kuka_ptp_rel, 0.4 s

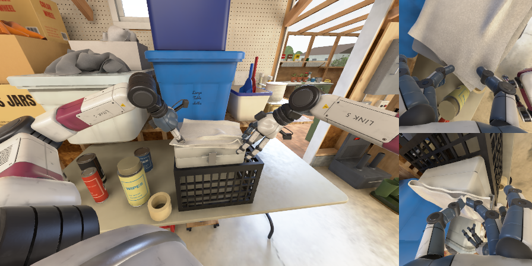R joints 101 -1 92 56 117 60 24, 603 199 1151, 6 66 -75, -86 -35 -37, 0, tips 0 -9 145, 23 78 145, 0 7 148, -23 77 145. L joints 133 91 74 131 81 86 -79, 448 416 1160, 56 7 -83, -39 -86 -33, 43, tips 0 31 146, 23 -102 129, 0 -29 147, -23 -99 132. Torso joints 249. Head 38 28. Camera 125 56 1420, 69 55 -47, 62 -79 0

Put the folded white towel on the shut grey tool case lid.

R: PTP_REL {A1 0.46, A2 0.01, A3 0.15, A4 0.15, A5 0.11, A6 0.25, A7 0.34}
L: PTP_REL {A1 0.07, A2 0.19, A3 0.07, A4 0.14, A5 0.05, A6 0.12, A7 -0.05}
L: GRIP(42.8)
